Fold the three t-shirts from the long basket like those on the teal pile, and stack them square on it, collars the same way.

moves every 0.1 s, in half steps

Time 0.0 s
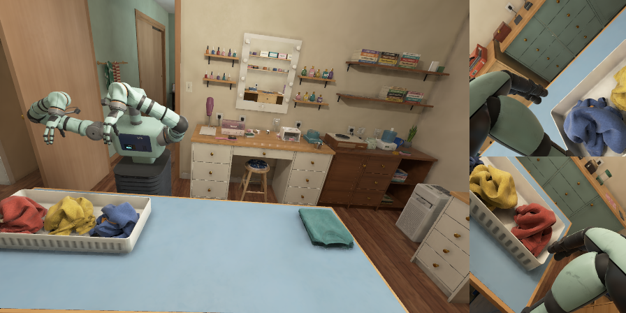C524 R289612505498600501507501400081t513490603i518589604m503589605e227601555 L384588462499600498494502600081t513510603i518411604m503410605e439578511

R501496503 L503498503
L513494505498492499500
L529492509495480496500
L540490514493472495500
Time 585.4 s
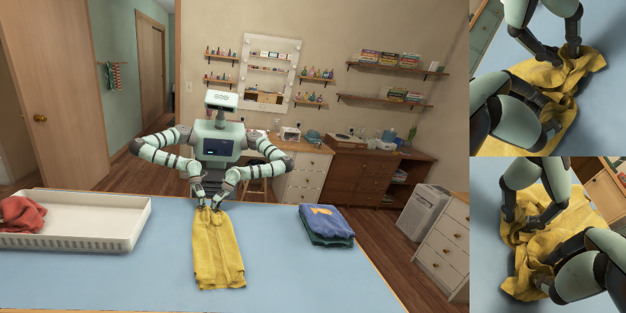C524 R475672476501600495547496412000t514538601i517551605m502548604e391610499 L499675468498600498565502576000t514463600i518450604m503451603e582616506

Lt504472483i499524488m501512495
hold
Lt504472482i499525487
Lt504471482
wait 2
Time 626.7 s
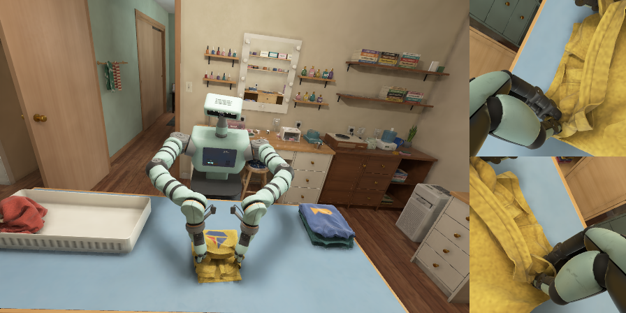C524 R484662393485593532539536415000t514537602i519549605m504546604e430611450 L527663391509594532530467590000t512464602i519453605m507453605e568606460

hold
hold
hold
hold
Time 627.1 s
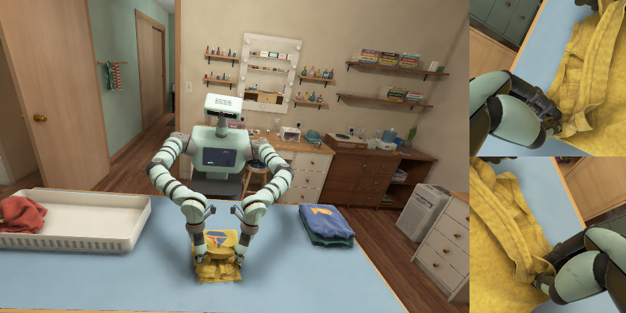C524 R484662393485594531539535415000t514537602i519549605m504546604e430611450 L527663391509595531530468590000t512464602i519453605m507453605e568606460

hold
R499496502
hold
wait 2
R500504496 L501506498
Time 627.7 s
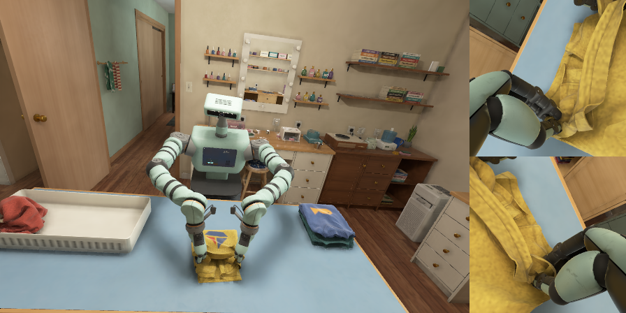C524 R484662392485594531539535415000t514537602i519549605m504546604e430611450 L527663391509595531530468590000t512464602i519453605m507453605e568606460

R501510487 L501514492
R502514486 L501518487500498500500
R502514486 L501516487
R502514486 L500516489
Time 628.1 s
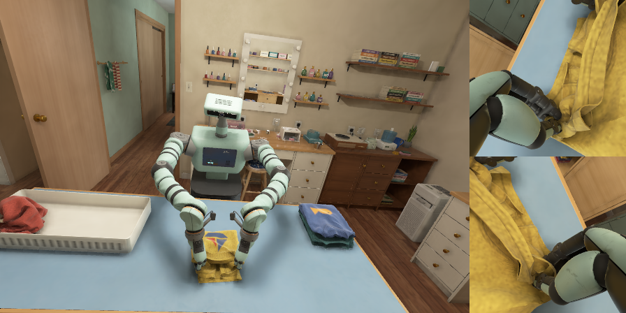C524 R484666388485594532539535415000t514537602i519549605m504546604e435613450 L527667388509595531529467590000t512464602i519453605m507453605e564609459

R501512487t504531480 L501516492t506468479i497525486
R500506496t503524487i498479490m500492496 L501508496t505475486i497519490m497510494
R499500502t500506498i498491497m500498499 Lt502493497i498507497m497504498
Rt499493502i499500500m500503501 Lt501506502i499498500m498498500
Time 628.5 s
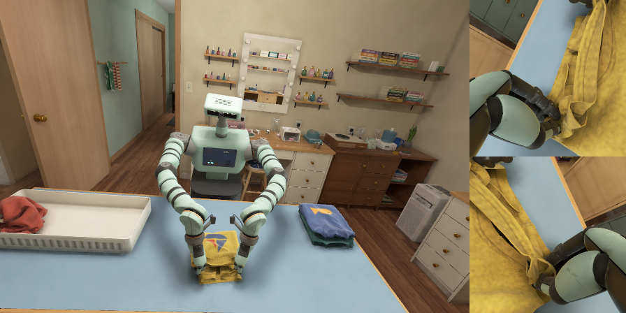C524 R485667386485594532539535415000t514536603i517549606m504547605e439614450 L527669386509595531529467590000t511465603i518453605m505452605e561611459

Rt499491502i500501500m500504501 Lt502508502i499497500m498497500
Rt498491502i501501500 Lt502508502i499497500
Rt499492501i501502500m500503500 Lt502507501i500497500m499497500
Rt500494500i500505500m500505500 Lt500506500i500495500m500495500
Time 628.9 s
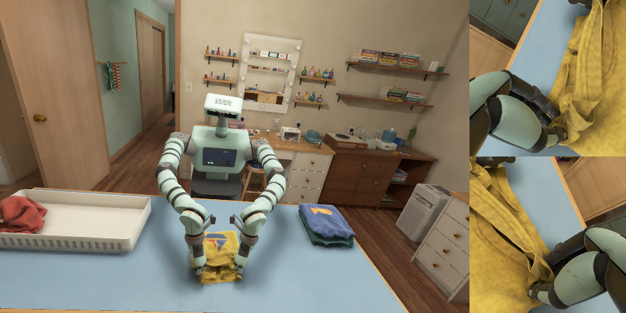C524 R485668386484594531539535415013t513526605i518551605m504551605e439614450 L527670386509595531529468590012t513474605i517449605m503449605e561611459

hold
Rt500499500
Rt500499500i500502500m500502500 Lt500502500i500497500m500498500
Rt500495500i500505500m500505500 Lt500505500i500495500m500495500
hold
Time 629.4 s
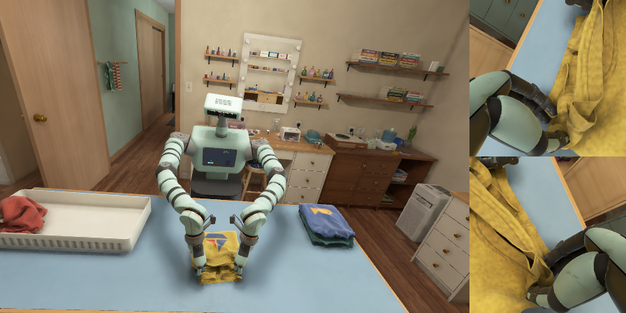C524 R485667386484594531539535415021t513523605i518556605m504556605e439614450 L527669386509595531529468590022t513478604i518443605m503444605e561611459

Lt500503500
hold
hold
Rt500498500i500502500m500502500 Lt500503500i500497500m500497500
Rt500495500i500505500m500504500 Lt500505500i500495500m500495500
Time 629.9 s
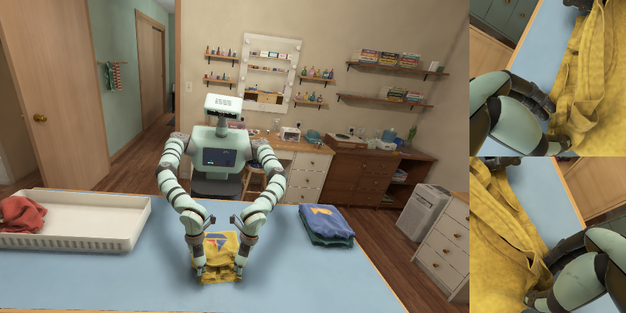C524 R485667386484594531539535415030t513518604i518560606m504561606e439614450 L527669386509595531529468590030t513482604i518439605m503439605e561611459

Rm500504500 Lm500496500
Rt500497500
hold
hold
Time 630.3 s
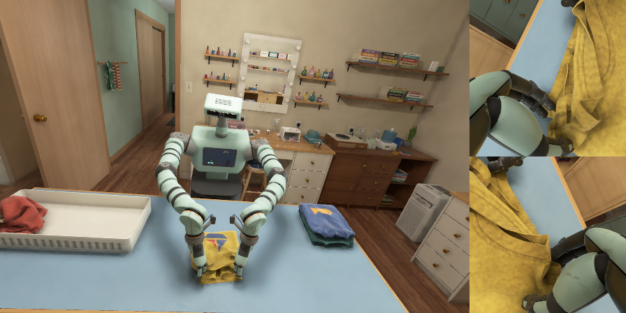C524 R485668386484594531539535415037t513515604i518564606m504564606e439614450 L527669386509595531529468590037t513485604i518436605m503436605e561611459

hold
hold
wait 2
R497496507
L500496506
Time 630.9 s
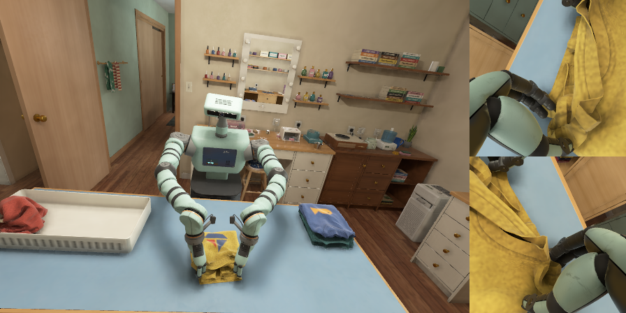C524 R484667387484594531539535415037t513515604i518564606m504564606e439614450 L527669386509595531529468590037t513485604i518436605m503436605e561611459

hold
hold
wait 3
R501492498490502498500 L499492497490498503500
R503488493481504493500 L497488490481496505500
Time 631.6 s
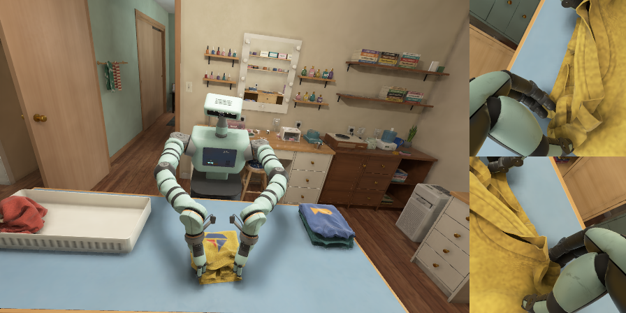C524 R485667386485595528539532413037t513515604i518564606m504564606e437614450 L527669386508596528529471591037t513485604i518436605m503436605e563611459

R505486493480506492500 L498486488478494506500
R503486493480506492500 L498486488478494506500
R504486491478506489500 L500486489478494506500
R504488489478506489500 L498488488478494506500
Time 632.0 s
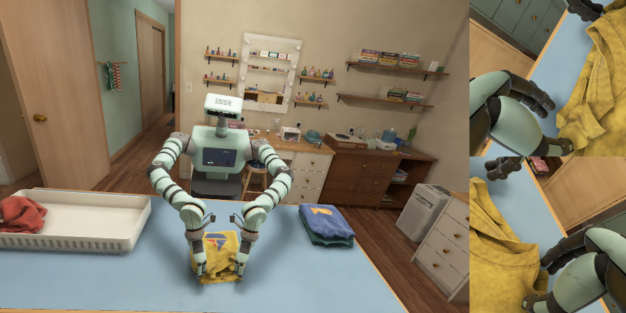C524 R486666383493599513536515408037t513515604i518564606m504564606e429614450 L526667382503599512525488596037t513485604i518436605m503436605e569610461

R503490486480504492500 L497490486478494506500
R502492486479502494500 L500490483478494506500e506500502
R502492484479502494500 L501492481478494506500
R502492484480504492500 L499492482477494504500
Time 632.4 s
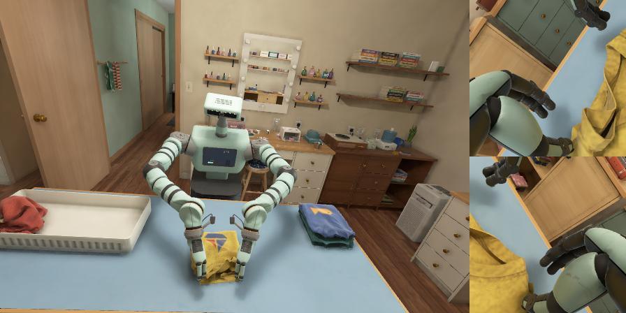C524 R487665378498600497534498406037t513515604i518564606m504564606e426614451 L526665377498600495521505598037t513485604i518436605m503436605e572609462

R504494484478504491500 L499494482477494504500
R504490484480502492500t500499500m500501500 L500490483479494504500t500501500m500499500
R499474491487502495500 L503474493486496503500
R496456500492502499500i500501500e492480499 L504456500491498501500t500502500i500499500
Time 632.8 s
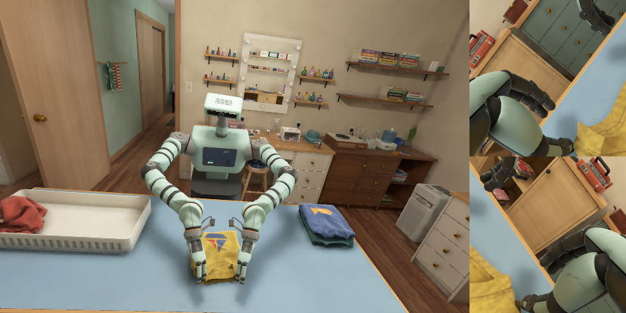C524 R488662374504599484531484407038t513514604i518564606m504565606e424615451 L526663372496598481517520597038t513486604i518436605m503435605e574610462

R494448504494500500500t500499500 L504448506496500500500t500501500
R493446508t500498500i500502500m500501500 L504446510497500501500t500502500i500498500m500499500
R490444526504498500500i500501500 L506442528504502500500t500501500e514462508
R486440546514498503500i500501500m500502500 L507438548514502497500t500502500m500498500
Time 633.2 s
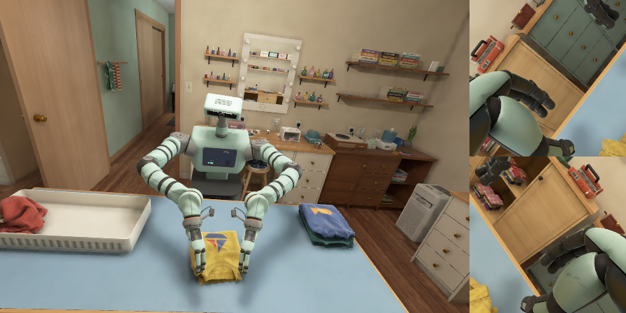C524 R486651376504598482532482407040t512513604i518566605m504566606e419609451 L527651375496598480517521596041t512487604i518434605m503434605e578603464

R483436558517500507500i500501500 L508436559519502497500t500501500
R482436560517498507500t500499500i500502500m500502500 L508438561519502497500t500501500i500499500
R481438557519498507500 L508438559519502497500t500501500
R482438555521498506500t500498500 L509436558519502497500t500502500i500498500m500499500
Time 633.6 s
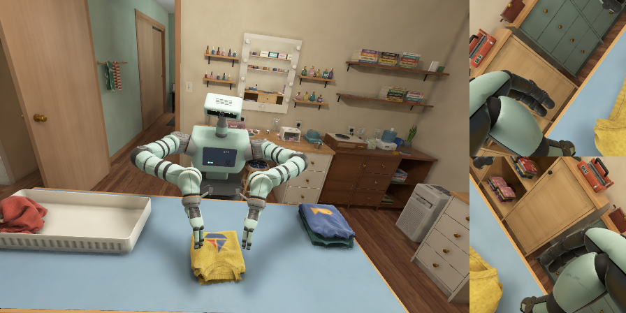C524 R482638389499600494533495406043t512512604i518567605m504568606e413599454 L529638388498600492518508598043t512488604i518433605m503433605e584592468

R482438555519498506500i500501500 L508436559521502496500
R481436557519498507500t500498500i500501500m500501500 L509438562521502496500i500498500m500498500
R482436560519498507500i500501500 L508438561519502497500
R482436560519498506500t500498500i500502500m500502500 L508436561519502497500t500501500m500498500
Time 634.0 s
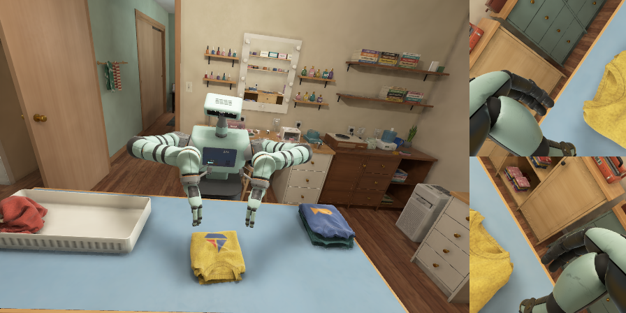C524 R478624402495600508534509407046t512510604i518568605m504568606e409589457 L531625402500600506520494598046t512490604i518431605m503431605e587583473

R481436557519498506500 L508436559521500496500i500499500
R483440552519500507500i500501500 L509442553519500497500
R489462532 L506462533512502498500
R499486513 L501486513
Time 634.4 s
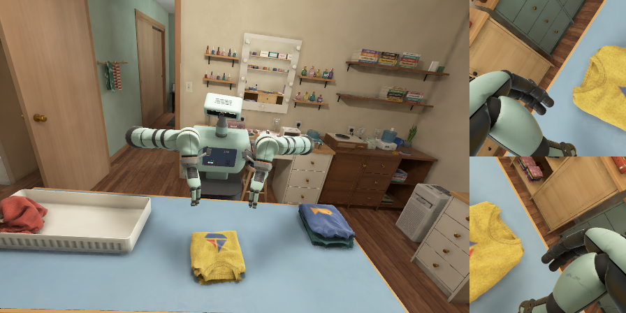C524 R475612412491598518534520408049t512509604i518570605m504570606e408581460 L533614412503599517520483596048t512491604i518430605m503430605e588576477

R501496503
R500498500502498501500
L499496502
hold
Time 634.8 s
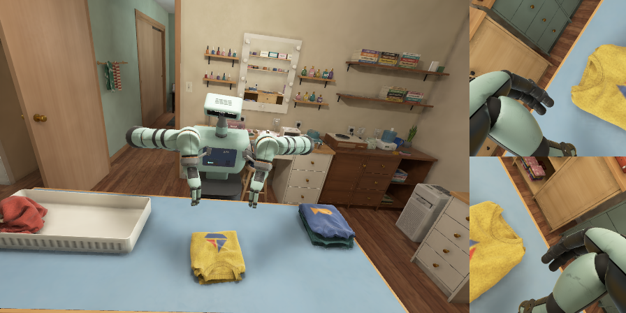C524 R475612412491598519535522409049t512509604i518570605m504570606e408581460 L533614412503598518520482596048t512491604i518430605m503430605e588576477

R499500502 L499500502t500501500
R506522485498500499500 L496524483498496499500
R512546466496502499500i500501500m500501500 L493548465496494500500i500499500
R513558458494502498500 L491558458496494500500
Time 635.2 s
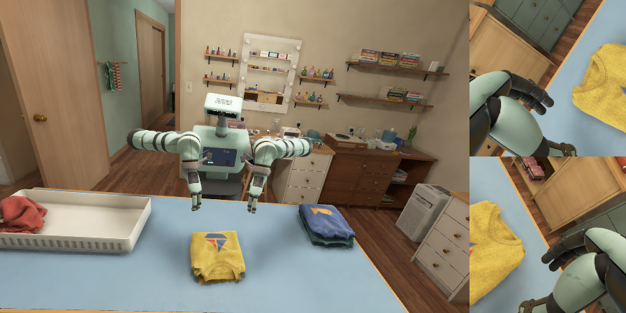C524 R476618408491598518534520408049t512509604i518570605m504570606e410584458 L532619408502599517518483597049t512491604i518430605m503430605e586579474

R515558458494500498500t500499500 L489556459496494500500t500501500m500499500
R514556460494500498500 L490554461493494501500
R514554460493500497500m500501500 L492554462493494501500i500499500e479532477
R514556460493500497500e526538484 L492556462493494501500
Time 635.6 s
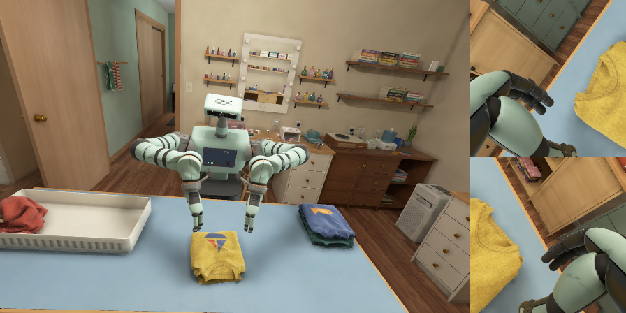C524 R479631398493599515534516408050t512508604i518571605m504571606e414594454 L530632399501599514514486598050t512492604i518429605m503429605e582585469

R515558458494500498500i500501500 L491556458493494501500t501501500m500499500e473540476
R514548460493500497500 L490550459493494501500
R512560464493500497500t500499500 L491562464494494500500i500499500
R512556460493500497500 L490558459492494499500t500501500
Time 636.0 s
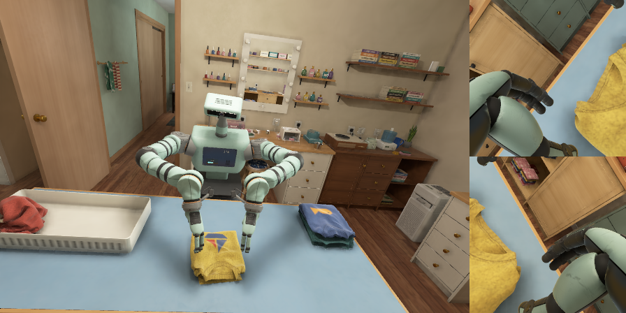C524 R483645389494599511535512407051t512508604i518571605m504571606e420601452 L528646389500599510509490599052t513493604i518429605m503429605e576594464

R512556460494502498500 L492556460493494501500
R508550475 L495550474
R503544493496500499500 L500544489
R501540498 L501540496
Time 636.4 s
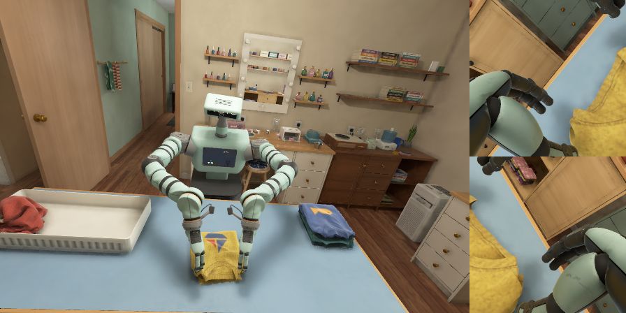C524 R485657382495599509534510407052t512507604i518572605m504571606e425608450 L527658383499600508507492599052t513493604i518428605m503428605e571602461

R498542499 L500540500
R500540500 L500536500
R501536503 L502534501
R499532502 L499534504
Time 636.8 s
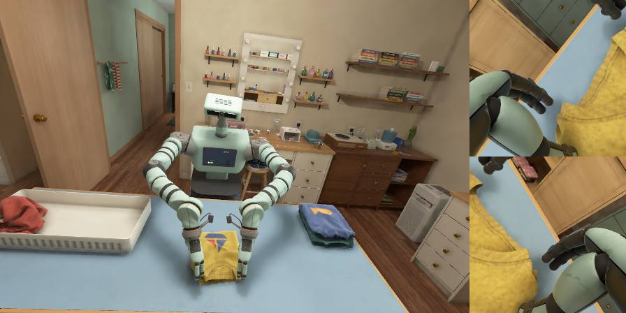C524 R485666381496600508535510407052t512507604i518572605m504571606e426614451 L527667382499600507507493600052t513493604i518428605m503428605e570607461

R499532504 L498534506
R499532504 L500530504
R500530504 L501528503
R501516503 L499516502
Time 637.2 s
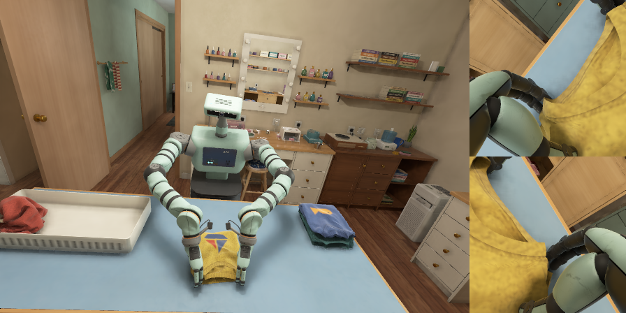C524 R485674382496600509535510407052t512507604i518572605m504571606e427618451 L527675382499600507507493600053t513493604i518428605m503428605e569611461

L500504504
Rt501500500i500501500m500501500
hold
Rt500503500i500498500m500497500 Lt500496500i500503500m500503500
Rt500508500i500495500 Lt500491500i500506500
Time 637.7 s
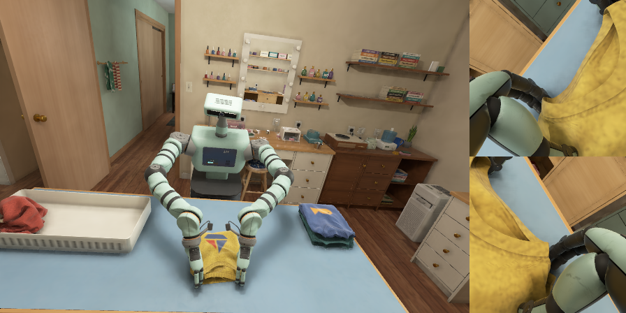C524 R485675381496600508535509407052t513507604i518571605m504571605e428619451 L527675382499600507507493600052t513493604i518429605m503429605e569612461

Rt501525496i500485498m500491498 Lt501476497i499515499m501508499
Rt503538489i499475495m500486497 Lt503463491i499523496m501512498
Rt504535487i499476493m500485496 Lt503463488i499523494m500514497
R499498502t502518493i500486496m500489498 Lt502477492m500512498
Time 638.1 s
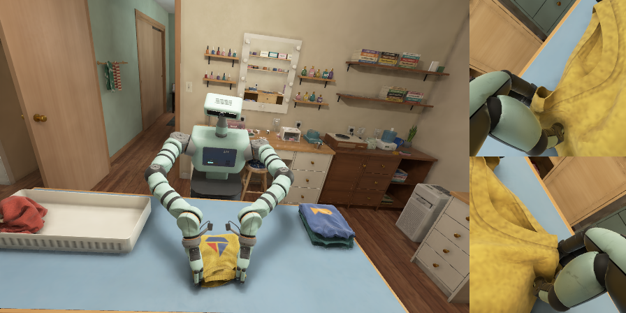C524 R485675381496600508535509407004t514538598i517550602m504557603e428619451 L527675382499600508507493599006t514464599i517449602m504441603e569612461

Rt500502501i500495499m500494500 L499498502t500495499i500507498
Rt499497503i500498501m500499502 Lt500501502i501503500m500502501
Rt499495504i500499501 Lt500504502i501502501
Rt499495503m500499501 Lt499504502m500501501
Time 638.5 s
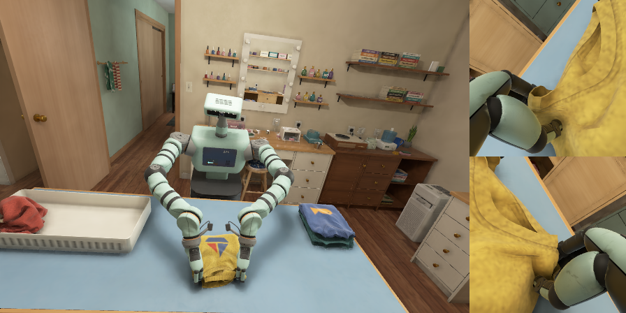C524 R485675381496600508535509407005t514534602i517551604m503553604e427619451 L527675382499600507507493600006t514465601i517449604m504446604e569612461

Rt499493502i500502501m500501501 Lt499507503i500499501m500499501
Rt499489502i500507501m500505501 Lt499512503i500494501m500496501
Rt499486502i500509501m500507501 Lt499515503i500491501m500494501
Rt500488502i500508501m500506501 Lt499514502i500492501m500495501
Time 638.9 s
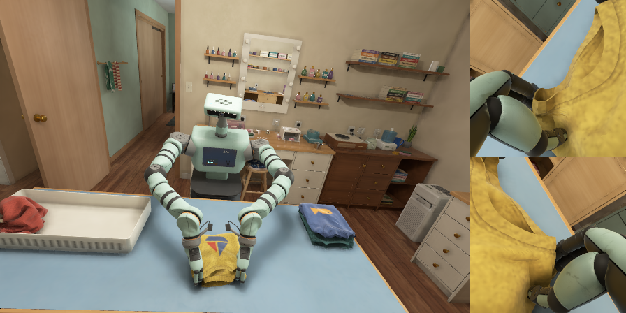C524 R485675381496600508535509407023t513523604i517558605m503558605e427619451 L527675382499600507507493600021t513476604i517442605m504442605e569612461

Rt500490501 Lt500512501
Rt500493500 Lt500509501
Rt500495500
Rt500503500i500497500m500497500 Lt500498501i500504500m500503500
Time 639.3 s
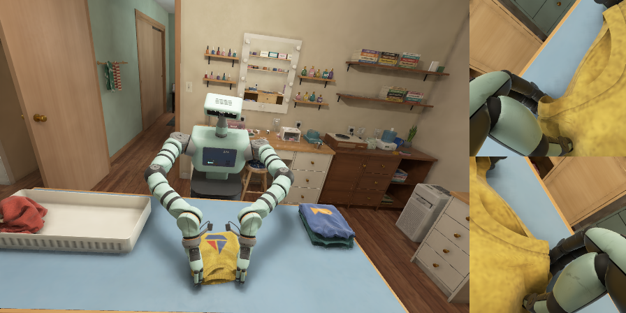C524 R485675381496600508535509407033t512515604i517561605m503560606e427619451 L527675382499600507507493600032t512484605i517439606m504440606e569612461

Rt501507499i500496499m500498499 Lt501486497i500508498m500505498
Rt502521495i500488497m500494498 Lt502472492i500516495m500509497
Rt503532488i500481493m500490496 Lt504466487i499520493m500511496
Rt499497501i500502501m500500501 Lt502481492i500512496m500507498
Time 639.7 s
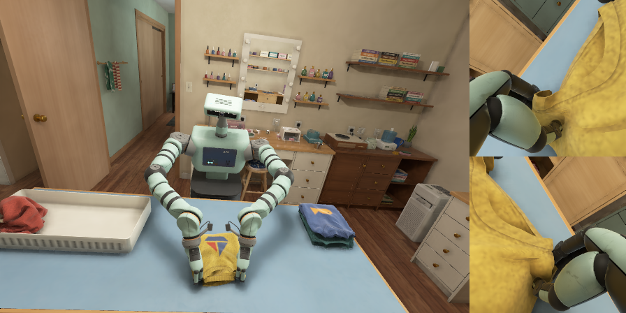C524 R485675381496600508535509407002t514535600i518549602m503552603e427619451 L527676382499600507507493600001t513464601i517451603m503450603e569612461

Rt499494503i500503502m500501501 Lt501493498i500506499m500503500
Rt500503499i499496499m500498500
Rt502520491i499485494m500491497 Lm500502500
Rt504528485i499480491m500488495 Lt501490496i499509497m500504499
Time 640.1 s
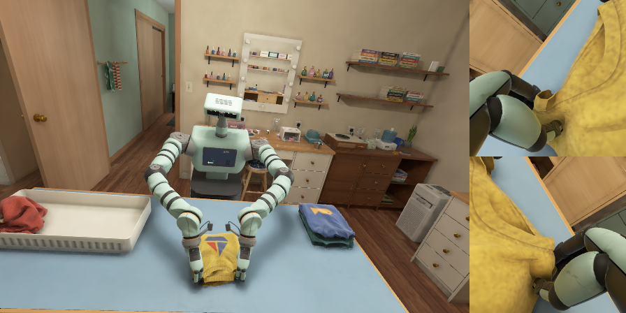C524 R485675381496600508535509407000t513535601i517548603m503549603e427619451 L527675382499600507507493600001t514465601i518451604m503450603e569612461

Rt504526485i500481491m501490496 Lt503479489i499517493m500508497
Rt504526484i499480490 Lt504473484i499521490m501510496
Rt505526484i498479489m501493497 Lt505472482i499522488m501510495
Ri499478489m500492497 Lt505471481i499523488m501510495
Rt506526484i499477489m500491497 Lt504470481i499524488m500511495
Rt506527483i499477488
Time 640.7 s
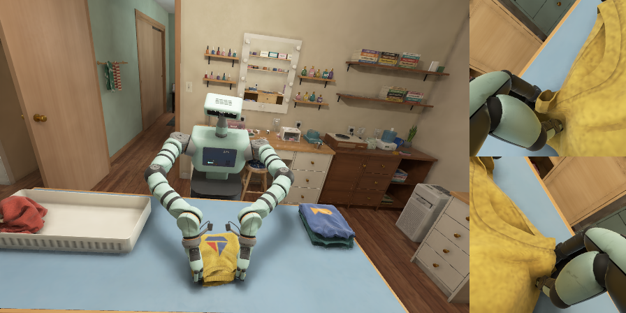C524 R485675381496600508535509407000t512537601i517547604m504545603e427619451 L527675382499600507507493600000t514464602i517451604m504454603e569612461

Rt506528482i499476487m500490496 Li498525487m500511495
Rt506529482 Lt505469480m501511495
Li499526486
Rt507530481i498475486m501490495 Lm499511494
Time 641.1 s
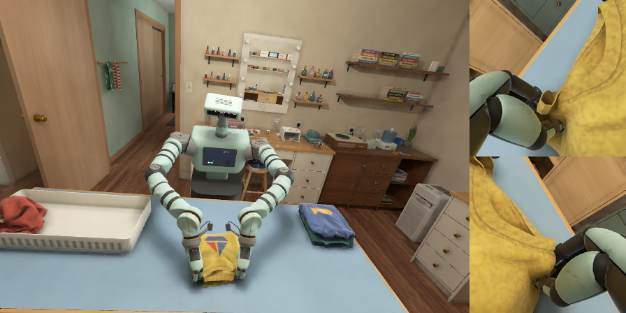C524 R485675381496600508535509407000t512538601i517547604m502545603e427619451 L527675382499600507507493600000t514464602i518452605m507454604e569612461

Lt504468479
Ri498474486 Lm499511494
Rm503490495
R499498502 Lt505468479
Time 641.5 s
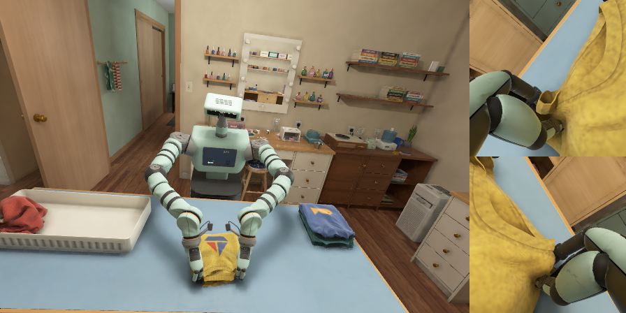C524 R485675381496600508535509407000t512538601i518547605m501543603e427619451 L527675382499600507507493600000t515464602i518452605m507456604e569612461

Rt507530480i497474485 Lm498510494
hold
hold
Ri497473485 Lt504468479i498527485m502510495
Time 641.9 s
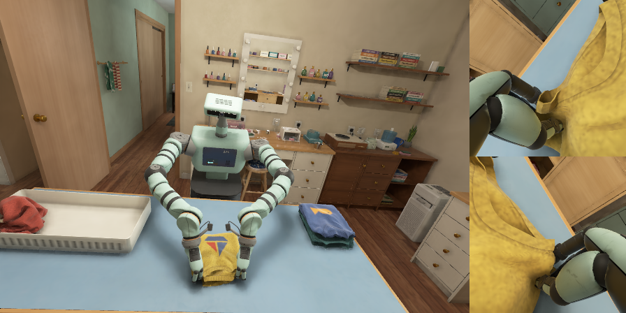C524 R485675381496600508535509407000t512538601i519547605m501543603e428619451 L527675382499600507507493600000t514464602i517452605m502457603e569612461

hold
R500488504t507531480m503490495 L500490504t504467479
R499474508500502500500 L500476506500502500500
R496464509t507532479m503489494 L499464508t504467478i498528485e500480500
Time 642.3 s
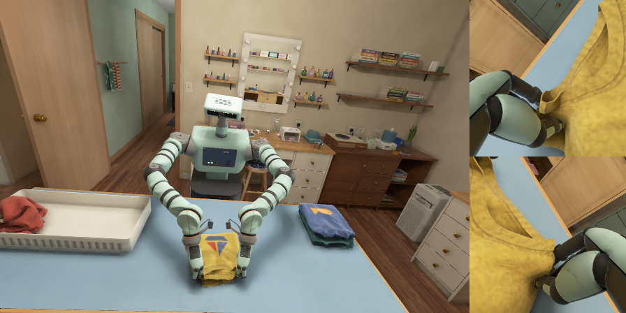C524 R484672382496600508534509406000t512538602i518547605m501543604e427617451 L527673383499600507508493599000t515463603i518451605m502459603e570611461

R496460511500502500500i497472484 L498460510498502499500t504467478m503509495
R499460513500502500500 L498460510500502500500i498529484
R497462512500502500500m501488493e497478497 L496462509500502500500t504466477
R498462510500502500500 L499462508500502500500
